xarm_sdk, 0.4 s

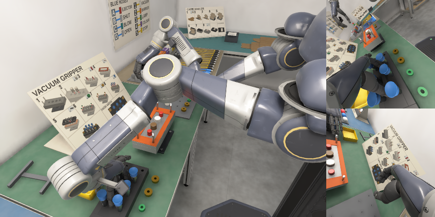R 613 -175 994, 0 0 -100, 71 71 0, 32, tips 15 23 124, 24 70 125, 7 70 126, -10 40 66, -21 39 60. L 483 281 846, -3 -4 -100, -11 99 -3, 96, tips 17 1 125, 20 -91 126, 5 -153 102, -18 -145 97, -38 -123 85. Base. Camera 210 572 1411, 32 -75 -57, -92 -40 0
right.set_servo_cartesian([612.8, -175.2, 993.7, -180.0, 0.1, 135.0])
right.set_gripper_position(287)
right.move_thumb(15.3, 22.9, 124.3)
right.move_index(23.7, 70.3, 125.0)
right.move_middle(6.8, 70.4, 125.6)
right.move_ring(-10.0, 40.0, 65.9)
right.move_little(-21.2, 38.9, 59.9)
left.set_servo_cartesian([483.3, 281.2, 846.3, -178.0, -1.9, -174.0])
left.set_gripper_position(850)
left.move_thumb(17.0, 0.9, 125.4)
left.move_index(20.0, -90.7, 125.7)
left.move_middle(4.7, -153.3, 101.6)
left.move_ring(-17.9, -144.6, 97.5)
left.move_little(-38.3, -123.3, 85.1)
base.move(0.0, 0.0, 0.0)

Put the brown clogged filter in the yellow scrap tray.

right.set_servo_cartesian([595.0, -146.2, 990.7, -180.0, 0.0, 128.8])
right.set_gripper_position(304)
right.move_thumb(15.4, 22.4, 124.3)
right.move_index(23.7, 71.3, 125.0)
right.move_middle(5.8, 71.4, 125.6)
right.move_ring(-10.0, 40.1, 65.5)
right.move_little(-21.1, 38.8, 59.9)
left.set_servo_cartesian([483.1, 281.1, 847.2, -178.1, -2.0, -173.9])
left.set_gripper_position(827)
left.move_thumb(18.2, -9.9, 127.3)
left.move_index(19.7, -80.4, 126.0)
left.move_middle(4.7, -152.7, 101.9)
left.move_ring(-18.0, -144.5, 97.5)
left.move_little(-38.1, -122.8, 85.3)
